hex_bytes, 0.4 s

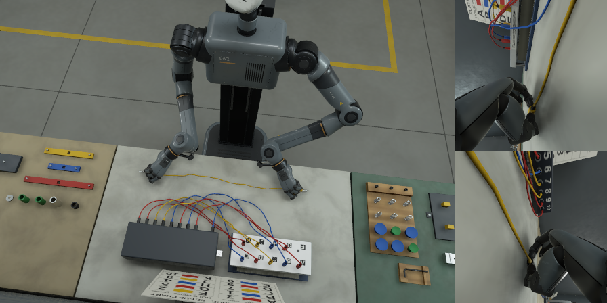R -305 1388 562, -72 69 5, -26 -21 -94, 2, tips 17 32 107, 25 56 109, 6 44 64, -13 42 57. L 337 1388 491, 71 70 -12, -4 20 98, 1, tips 17 -32 107, 25 -57 109, 6 -44 65, -13 -41 58. Base. Camera 1394, 2 90 44, 100 -3 0

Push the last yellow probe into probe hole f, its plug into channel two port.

78B8736F37998257A4FFF8058307F47F27C97E48008008007FE80E7F37787A97637F483E7D1FFF7FD7E47FF7F28157F58007F37EF7FE7F07F2800800800
